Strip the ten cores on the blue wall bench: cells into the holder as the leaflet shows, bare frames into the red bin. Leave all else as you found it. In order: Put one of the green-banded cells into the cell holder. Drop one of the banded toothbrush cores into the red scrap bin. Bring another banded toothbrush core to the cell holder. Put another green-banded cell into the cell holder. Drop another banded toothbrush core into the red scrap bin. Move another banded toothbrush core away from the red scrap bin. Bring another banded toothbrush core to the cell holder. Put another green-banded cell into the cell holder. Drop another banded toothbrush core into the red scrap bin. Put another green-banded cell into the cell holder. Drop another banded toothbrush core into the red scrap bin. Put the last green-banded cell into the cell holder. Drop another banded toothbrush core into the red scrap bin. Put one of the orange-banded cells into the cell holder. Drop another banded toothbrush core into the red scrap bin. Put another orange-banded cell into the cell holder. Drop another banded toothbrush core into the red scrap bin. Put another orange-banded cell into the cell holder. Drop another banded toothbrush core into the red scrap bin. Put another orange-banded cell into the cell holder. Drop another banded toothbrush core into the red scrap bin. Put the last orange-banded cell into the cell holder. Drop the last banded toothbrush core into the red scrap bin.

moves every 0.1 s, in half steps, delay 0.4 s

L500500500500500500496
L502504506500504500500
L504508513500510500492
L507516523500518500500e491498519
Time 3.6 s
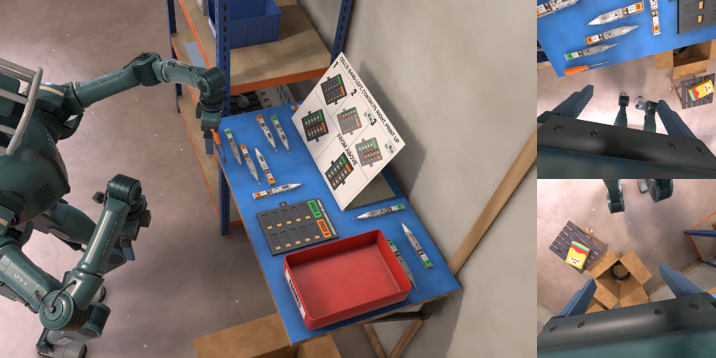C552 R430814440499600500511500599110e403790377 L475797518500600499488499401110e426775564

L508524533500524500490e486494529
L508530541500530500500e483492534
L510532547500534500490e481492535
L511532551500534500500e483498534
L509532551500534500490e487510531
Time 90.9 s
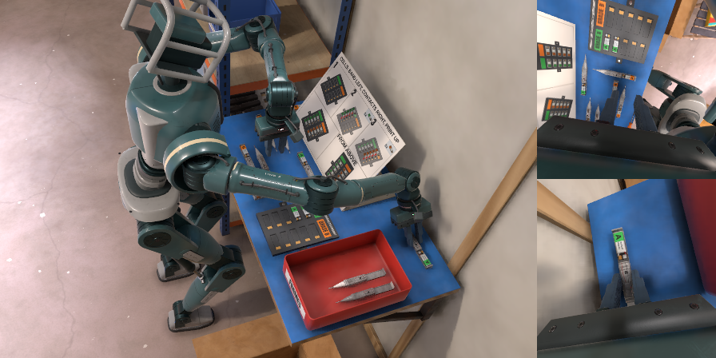C552 R628843461528587459408513464019e548775453 L520786498499600498406498466027e508744571

R493446496
R487434498e493456477
R475428493
R465430488
R456438480
R446448475
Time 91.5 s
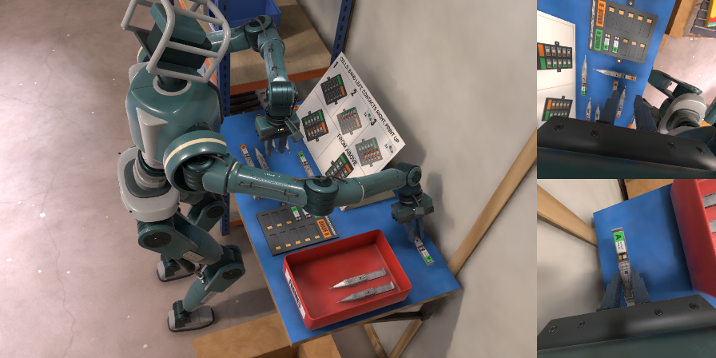C552 R626832460529586459408513463019e547769448 L520786498499600498406498466027e508743571

R435468472
R424488471
R419500468
R419504468499498502500
R433506472499492504500
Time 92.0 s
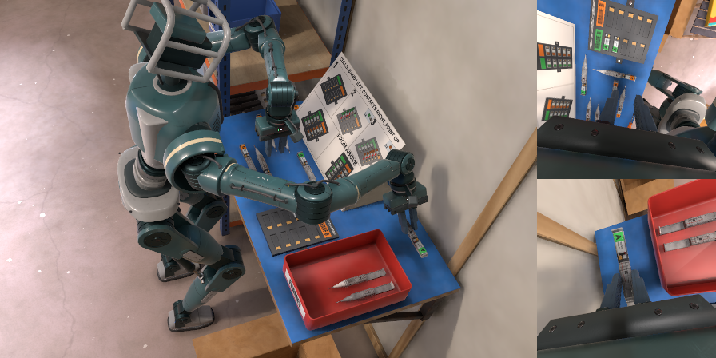C552 R613817455529586459408514463019e539760433 L520786498499600498406498466027e509743571

R449506478497484505500
R462506486495476506500
R469504495495470506500
R473504500496468507500e477500478
R475504501494468508500
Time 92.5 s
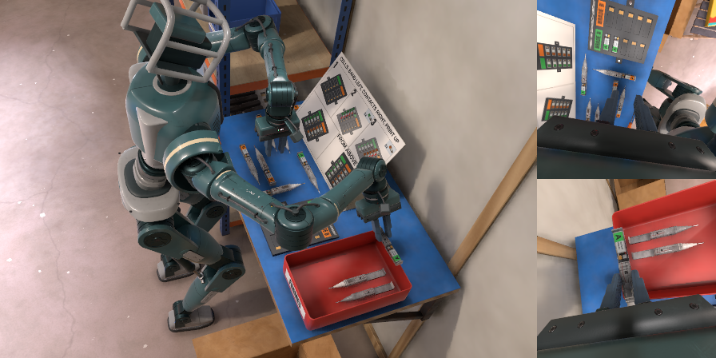C552 R596818448530587460409512459019e529761418 L520786498499600498406498466027e508743571

R473504502494468508500
R471504501496468507500
R472502498497468505500
R476500497499466502500
R478500496498466501500
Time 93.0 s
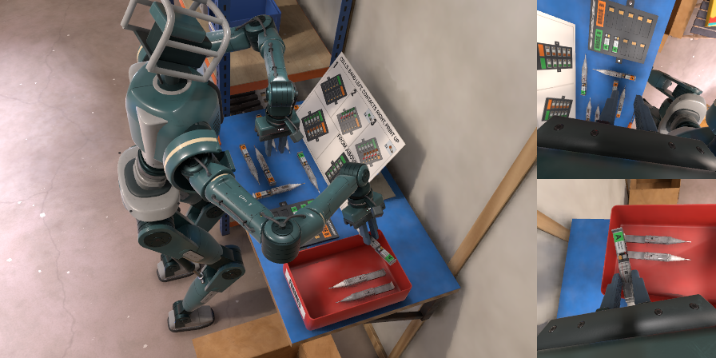C552 R587819447535587465426503433019e521763409 L520786498499600498406498466027e509743571

R479500494500466500500
R479502494500466500500
R477502494500468500500
R476500497500468500500
R474500497500466500500
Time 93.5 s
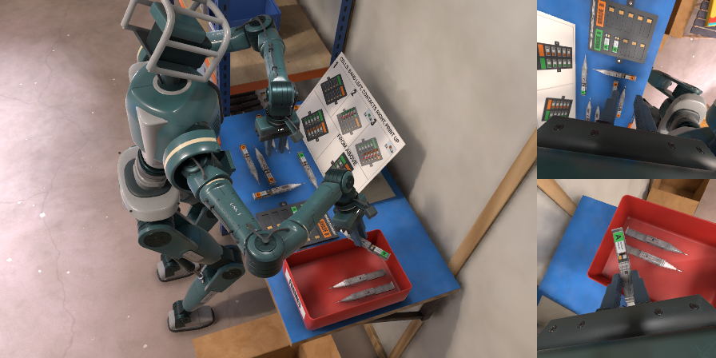C552 R581819446543587476450501413019e510768402 L520786498499600498406498466027e509743571

R475500495500466500500
R477500494500466500500
R480500496500466500500
R480498496501468502500
R480500496500468500500e460526493
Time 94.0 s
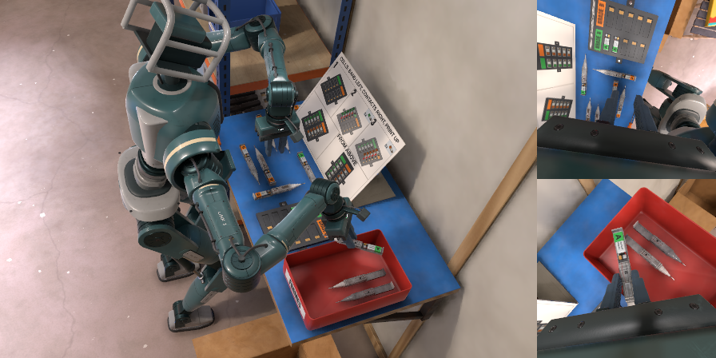C552 R576819445548587489476500403019e500772397 L520786498499600498406498466027e509743571

R480502496500470500500e460528493
R484502496500476500500
R489500497500484500500
R493500498500492500500
hold
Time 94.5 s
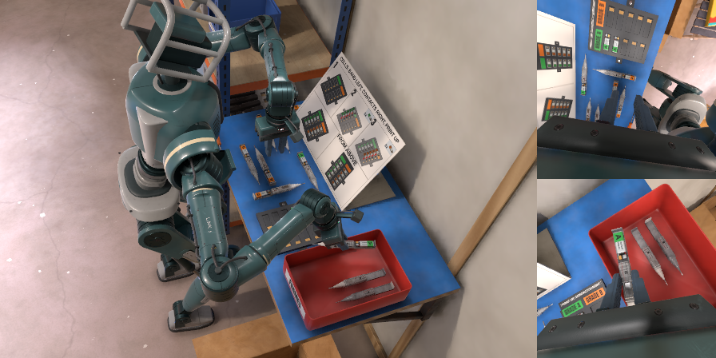C552 R570819443549587504507500400019e488779393 L520786498499600498406498466027e509743571

hold
hold
B496499497
B485498490
B470496479
B456494470
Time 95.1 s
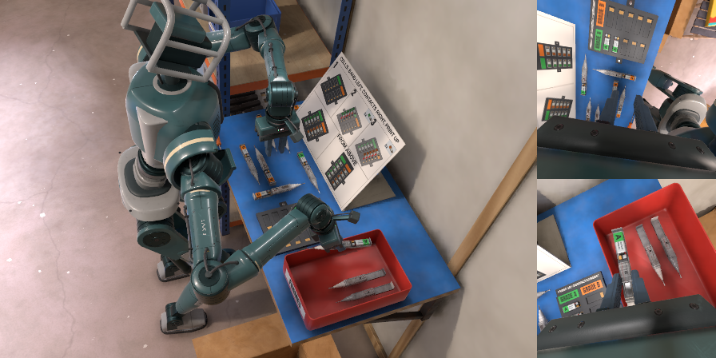C552 R568819443548587509517501401019e483782393 L520786498499600498406498466027e509743571

B447492464
B445492463
B449493465
R501500502 B458494471
B471496480
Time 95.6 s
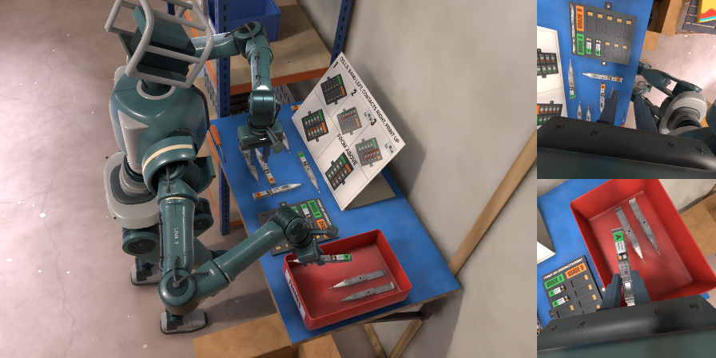C552 R550819428549587505510500400019e466782386 L505786487499600498404498472027e501743563

B487498490
B494496492
B491489484
B481480473
B472474464
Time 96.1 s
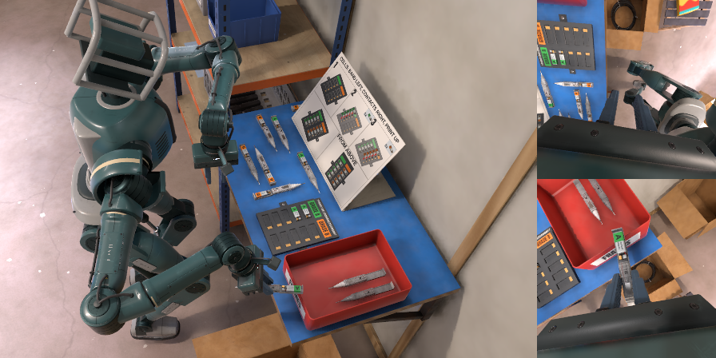C552 R518819408550587500499501400019e426782373 L480786470499600499402499483027e482743545

B469472460
B470473461
B476478467
B484485478
B493493490
